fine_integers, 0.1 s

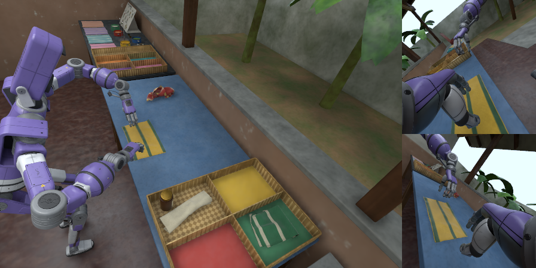R 467 -186 142, 30 30 -91, 64 64 42, 40, tips 15 20 124, 21 74 125, 4 75 125, -13 75 121. L 510 115 123, 1 -10 -99, -8 99 -10, 60, tips 15 -10 124, 21 -84 125, 4 -84 125, -13 -85 122. Base. Camera 330 -1011 1025, 40 63 -66, 89 -45 11
46748,-18556,14201,11209,26925,5979,3953,1535,1992,12405,2099,7439,12524,355,7450,12526,-1265,7481,12141,51030,11464,12321,-1304,31275,-1591,5980,1502,-952,12386,2129,-8422,12503,386,-8442,12497,-1283,-8496,12173,0,0,0

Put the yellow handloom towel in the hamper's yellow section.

46708,-18465,14224,11203,26928,5978,3979,1499,2036,12408,2095,7370,12522,358,7455,12523,-1262,7414,12137,51021,11529,12298,-1306,31275,-1599,5982,1514,-926,12386,2125,-8443,12504,390,-8462,12501,-1279,-8516,12174,2956,-2777,5
